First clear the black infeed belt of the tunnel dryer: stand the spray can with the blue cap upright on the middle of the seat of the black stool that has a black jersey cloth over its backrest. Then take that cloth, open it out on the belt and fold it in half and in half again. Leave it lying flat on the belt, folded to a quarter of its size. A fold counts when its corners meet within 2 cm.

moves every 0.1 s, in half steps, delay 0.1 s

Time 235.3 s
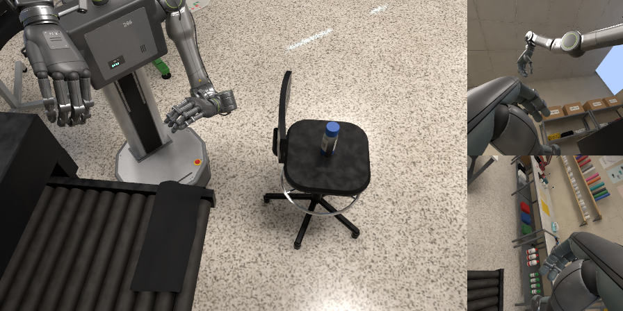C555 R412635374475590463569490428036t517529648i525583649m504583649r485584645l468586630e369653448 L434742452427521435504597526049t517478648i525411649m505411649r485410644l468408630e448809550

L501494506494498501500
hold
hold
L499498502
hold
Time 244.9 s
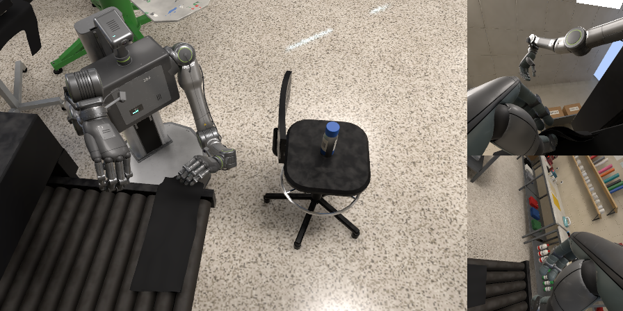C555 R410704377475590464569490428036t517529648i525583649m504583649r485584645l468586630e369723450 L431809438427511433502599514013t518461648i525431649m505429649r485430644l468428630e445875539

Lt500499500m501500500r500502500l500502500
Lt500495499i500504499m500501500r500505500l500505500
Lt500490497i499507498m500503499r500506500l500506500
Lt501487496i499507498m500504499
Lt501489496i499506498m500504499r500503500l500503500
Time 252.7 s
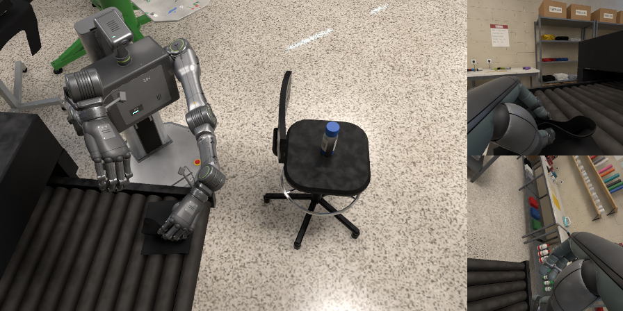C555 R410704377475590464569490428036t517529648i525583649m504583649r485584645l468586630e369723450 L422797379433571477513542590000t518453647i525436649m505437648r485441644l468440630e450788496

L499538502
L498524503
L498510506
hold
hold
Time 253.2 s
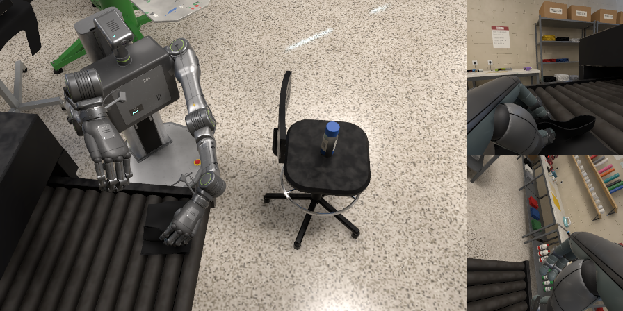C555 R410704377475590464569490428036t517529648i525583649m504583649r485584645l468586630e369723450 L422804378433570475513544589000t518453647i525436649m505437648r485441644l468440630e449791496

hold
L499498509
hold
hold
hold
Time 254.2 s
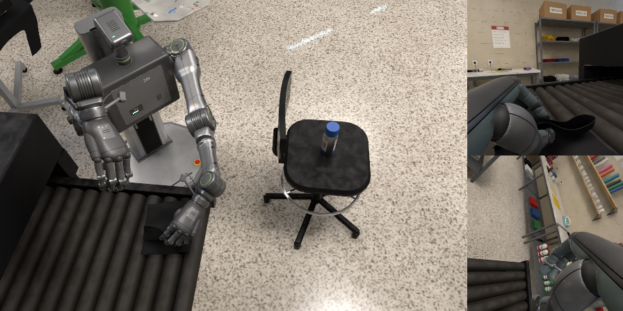C555 R410704377475590464569490428036t517529648i525583649m504583649r485584645l468586630e369723450 L422805378433570475513544589000t518453647i525436649m505437648r485441644l468440630e449792496

hold
hold
hold
hold
hold
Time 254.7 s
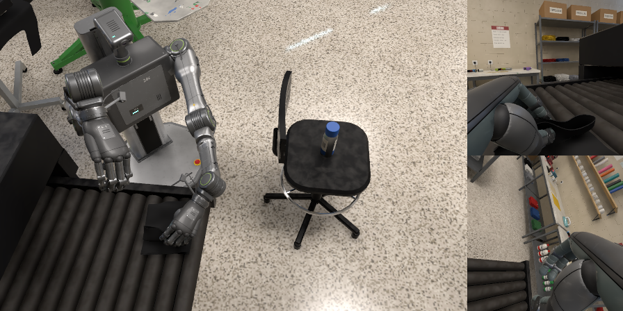C555 R410704377475590464569490428036t517529648i525583649m504583649r485584645l468586630e369723450 L422805378433570475513544589000t518453647i525436649m505437648r485441644l468440630e449792496

L499486513
L501472517502502501500
L504452524504502500500
L505434529507500500500
L504418538513500499500
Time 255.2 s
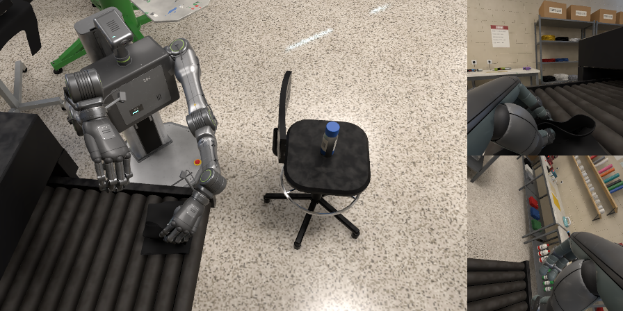C555 R410704377475590464569490428036t517529648i525583649m504583649r485584645l468586630e369723450 L422801379433570476513543589000t518453647i525436649m505437648r485441644l468440630e450791496

L507410545521500497500
L509404556527500496500
L510406566532500494500
L512414577535500494500
L515424588539502494500
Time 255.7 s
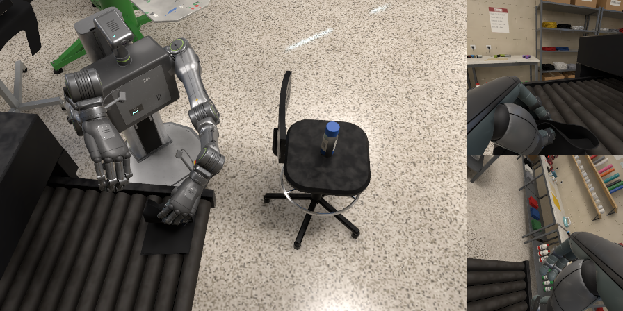C555 R410704377475590464569490428036t517529648i525583649m504583649r485584645l468586630e369723450 L424781390435575489513525596000t518453647i525436649m505437648r485441644l468440630e454784497

L515444598541502495500
L516460601544502495500
L515482591544502495500
L513496575540502493500
L508508543529502495500
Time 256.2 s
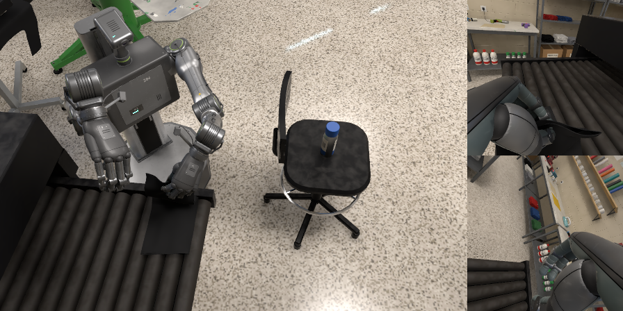C555 R410704377475590464569490428036t517529648i525583649m504583649r485584645l468586630e369723450 L428771410438577513513494599000t518453647i525436649m505437648r485441644l468440630e458777499

L501512513514502497500
L496516481497502501500
L491516459482502503500
L491520447473500504500
L491524444472500503500
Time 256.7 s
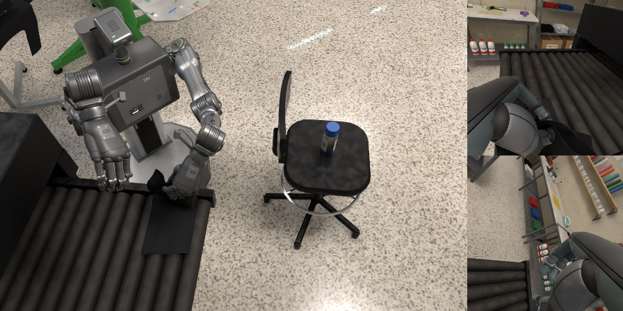C555 R410704377475590464569490428036t517529648i525583649m504583649r485584645l468586630e369723450 L427774409439577516515491599000t518453647i525436649m505437648r485441644l468440630e457774499

L491532447473500504500
L494540451473498504500
L494548458475498503500
L494556461476498504500
L493560467479500503500
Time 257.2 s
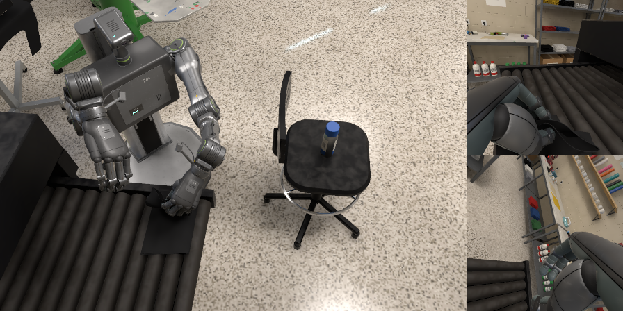C555 R410704377475590464569490428036t517529648i525583649m504583649r485584645l468586630e369723450 L426782396437577501515511598000t518453647i525436649m505437648r485441644l468440630e455778498

L494562472483500504500
L495564478486498503500
L497564482489498502500
L499562487
L498556492496500500500
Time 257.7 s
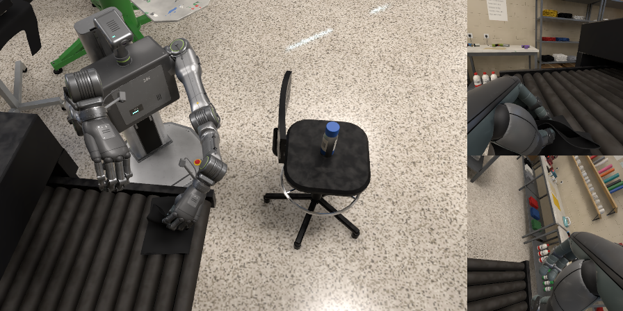C555 R410704377475590464569490428036t517529648i525583649m504583649r485584645l468586630e369723450 L425797389435576492514522597000t518453647i525436649m505437648r485441644l468440630e454790497

L496544495
L497534501
L499518502
L501508506
hold
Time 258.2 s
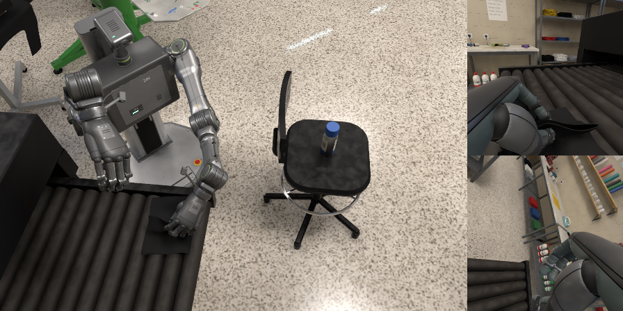C555 R410704377475590464569490428036t517529648i525583649m504583649r485584645l468586630e369723450 L424805387435576492514523596000t518453647i525436649m505437648r485441644l468440630e452794497

hold
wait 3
L497496508
L499496509
hold
hold
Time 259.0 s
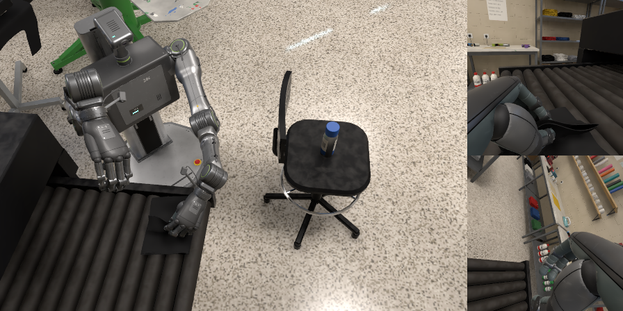C555 R410704377475590464569490428036t517529648i525583649m504583649r485584645l468586630e369723450 L424805387435576491514523596000t518453647i525436649m505437648r485441644l468440630e453795497

hold
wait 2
L499500502499500502500
L499500497496498502500
L498502492492498502500
L498504489487498501500
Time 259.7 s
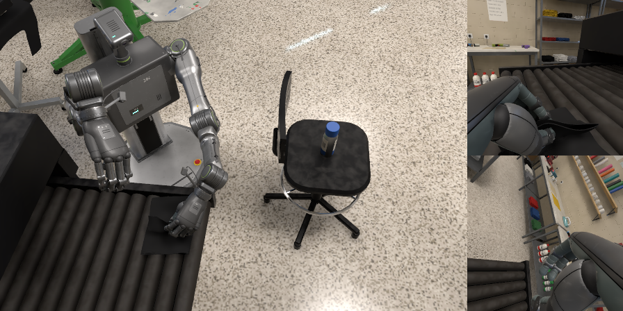C555 R410704377475590464569490428036t517529648i525583649m504583649r485584645l468586630e369723450 L424805387435575491514523596000t518453647i525436649m505438648r485441644l468440630e452795497

L495504485484500502500
L495504485486500503500
L496502488489500502500
L497500493
L498498499496500500500
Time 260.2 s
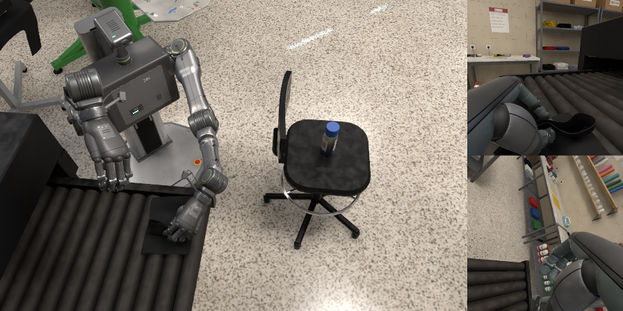C555 R410704377475590464569490428036t517529648i525583649m504583649r485584645l468586630e369723450 L424806383434573484513532594000t518453647i525436649m505437648r485441644l468440630e451794496

hold
hold
hold
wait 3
L498498511
hold
